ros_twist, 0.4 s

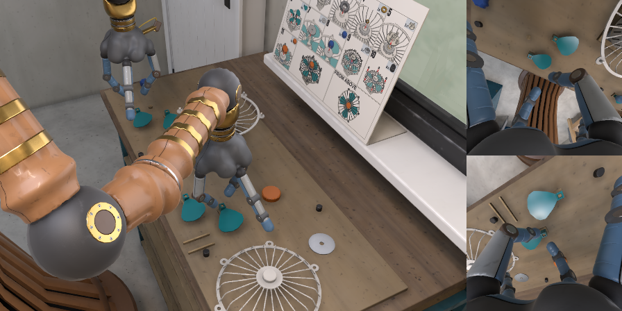R 520 -211 67, 0 0 -100, 94 33 0, 26, tips 0 -25 177, 145 0 159, 0 21 177, -142 0 161. L 443 188 139, 0 0 -100, 95 -32 0, 30, tips 0 25 179, 146 0 157, 0 -25 179, -146 0 157. Base. Camera 230 -881 819, 33 68 -65, 90 -43 0

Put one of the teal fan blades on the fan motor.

right_twist: {linear: {x: 0.000, y: -0.004, z: -0.051}, angular: {x: -0.02, y: 0.01, z: 0.02}}
right_gripper: {position: 0.029}
right_thumb: {thumb_x: 0.000, thumb_y: -0.006, thumb_z: 0.008}
right_index: {index_x: 0.015, index_y: 0.000, index_z: -0.012}
right_middle: {middle_x: 0.000, middle_y: 0.022, middle_z: 0.011}
right_ring: {ring_x: -0.008, ring_y: 0.001, ring_z: -0.007}
left_twist: {linear: {x: 0.000, y: 0.000, z: 0.000}, angular: {x: 0.00, y: 0.00, z: 0.00}}
left_gripper: {position: 0.030}
left_thumb: {thumb_x: 0.000, thumb_y: 0.000, thumb_z: 0.000}
left_index: {index_x: 0.000, index_y: 0.000, index_z: 0.000}
left_middle: {middle_x: 0.000, middle_y: 0.000, middle_z: 0.000}
left_ring: {ring_x: 0.000, ring_y: 0.000, ring_z: 0.000}
cmd_vel: {linear: {x: 0.000, y: 0.000}, angular: {z: 0.000}}
